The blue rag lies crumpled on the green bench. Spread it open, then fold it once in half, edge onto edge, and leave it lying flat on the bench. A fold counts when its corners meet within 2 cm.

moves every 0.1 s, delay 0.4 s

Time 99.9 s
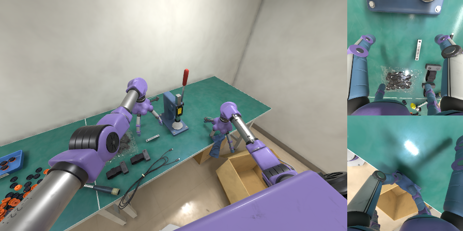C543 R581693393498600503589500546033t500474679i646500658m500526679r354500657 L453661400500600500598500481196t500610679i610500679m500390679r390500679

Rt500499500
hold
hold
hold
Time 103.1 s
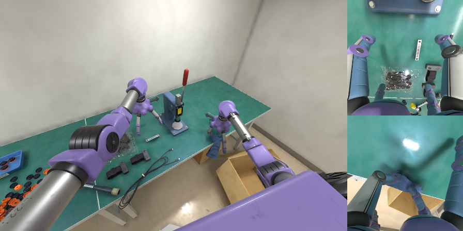C543 R580693396500600501599500510031t500475678i646500658m500525678r354500657 L453661400500600500598500481196t500610679i610500679m500390679r390500679

Rm500504503
hold
R497504504500498500500
R493505509500495500500
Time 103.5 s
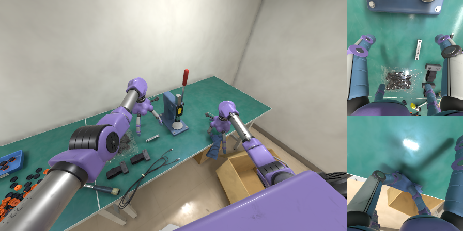C543 R580693396500600501599500510031t500475679i646500658m500526679r354500657 L453661400500600500598500481196t500610679i610500679m500390679r390500679

R490505512500494500500t500495502
R491504512500494500500
R492504511500494500500
R493504510500494500500m502503501
R493504508500493500500t500497501
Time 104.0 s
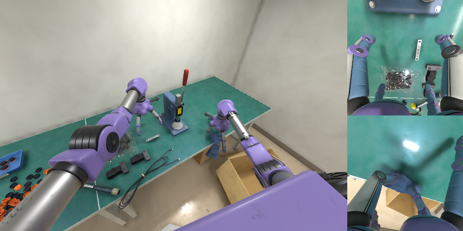C543 R579693398500600502599500514032t500474679i646500658m499526679r354500657 L453661400500600500598500481196t500610679i610500679m500390679r390500679

R493504508500493500500t500498501
R494504507500494500500
R494504507500494500500t500498501m502503501
R494504508500493500500
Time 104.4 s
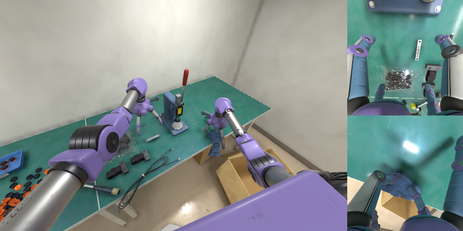C543 R575693403499600501597500524034t500473680i646500658m499526680r354500657 L453661400500600500598500481196t500610679i610500679m500390679r390500679

R493504509500493500500
R493504510500494500500t500498501
R493504510500494500500m501502501
R492504511501494500500
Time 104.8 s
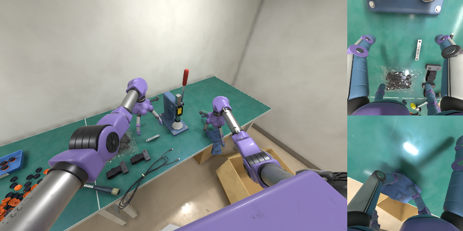C543 R573693406499600501595500532034t500473679i646500658m500526679r354500657 L453661400500600500598500481196t500610679i610500679m500390679r390500679

R491504512501494500500
R494504508500496500500t500499501
hold
Rt500499500
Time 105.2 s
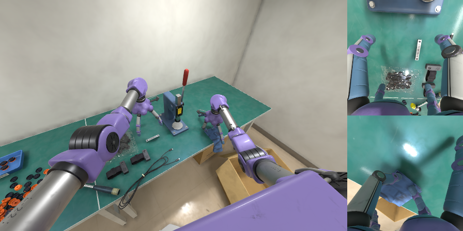C543 R570693411499600501591501543033t500474679i646500658m500526679r354500657 L453661400500600500598500481196t500610679i610500679m500390679r390500679

hold
Rm501501500
hold
hold
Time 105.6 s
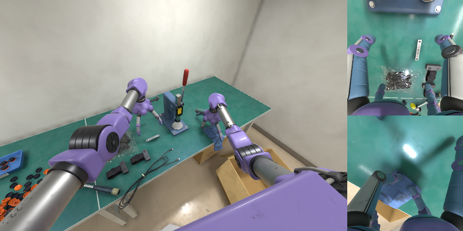C543 R568693414499600501588501547033t500474679i646500658m500526679r354500657 L453661400500600500598500481196t500610679i610500679m500390679r390500679

Rm501501501
R500504500t500501500m500498500r501500501
Rt500505498i494500505m500493497r506500505
R498504502i492500506r508500506
R494504507500499499500i492500506r508500506
R491503512501498499500i492500506m500499500r508500506
